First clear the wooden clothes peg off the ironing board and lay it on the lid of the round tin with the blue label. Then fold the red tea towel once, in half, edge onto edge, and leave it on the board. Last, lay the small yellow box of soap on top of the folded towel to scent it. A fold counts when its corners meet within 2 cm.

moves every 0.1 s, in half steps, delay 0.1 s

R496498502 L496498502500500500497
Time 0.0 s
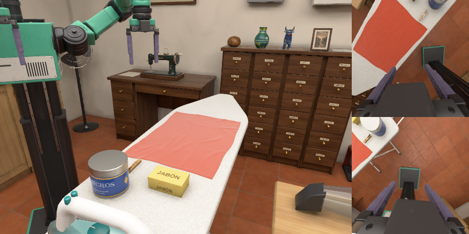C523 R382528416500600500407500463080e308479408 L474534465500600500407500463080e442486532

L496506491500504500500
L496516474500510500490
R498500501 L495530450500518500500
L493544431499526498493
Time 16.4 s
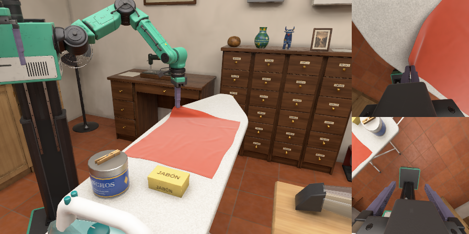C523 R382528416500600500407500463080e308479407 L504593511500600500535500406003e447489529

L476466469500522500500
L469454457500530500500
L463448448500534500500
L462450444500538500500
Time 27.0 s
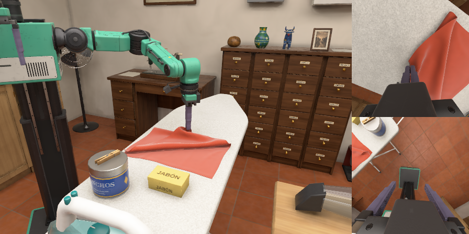C523 R382528416500600500407500463080e308479408 L514595458500600500519500402002e463521510

hold
hold
hold
L494492474492500492500
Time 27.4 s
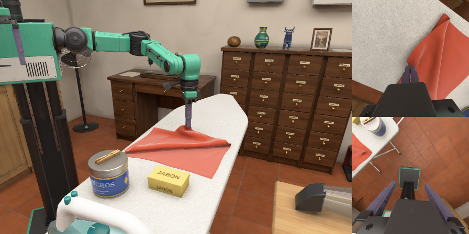C523 R382528416500600500407500463080e308479408 L514594457500600500519500402002e463521510

L492488443487500484500
L490484424482500477500
L492482412479500476500
L497486408477502475500
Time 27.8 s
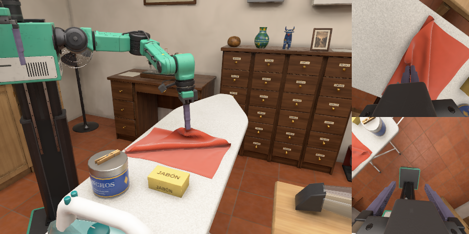C523 R382528416500600500407500463080e308479408 L513591444512599491518489402002e463522510

L505492407476502473500
L514502408475500471500
L522510411475500471500
L532518415475500471500
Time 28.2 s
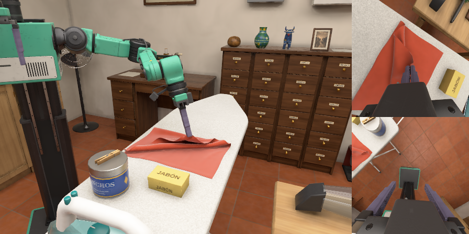C523 R382528416500600500407500463080e308479408 L515591425530592475514470406002e462534504

L537524422476500473500
L533524432479500476500
L526522442485500478500
L518520454490500487500
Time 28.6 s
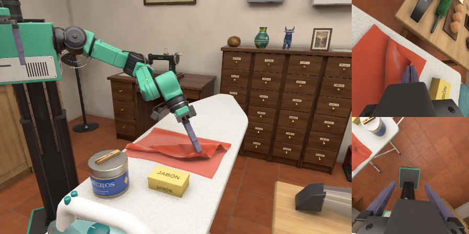C523 R382528416500600500407500463080e308479408 L524597407546580461507453412002e459545495

L511520463
L507518469
L505514474499500498524
L501502487
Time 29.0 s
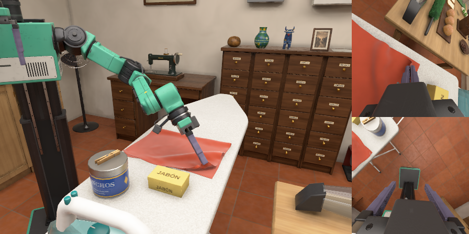C523 R382528416500600500407500463080e308479408 L526601399548578460506451413002e456549485

L497490497
L497488503
L501492502
L507494491
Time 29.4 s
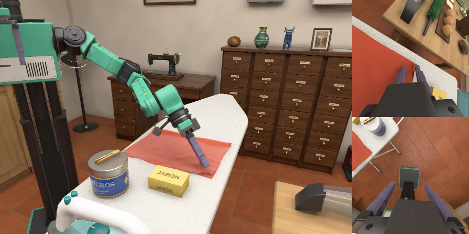C523 R382528416500600500407500463080e308479408 L526600399548578459506451413026e456549485

L512492476
L517492467
L519490466
L514496471
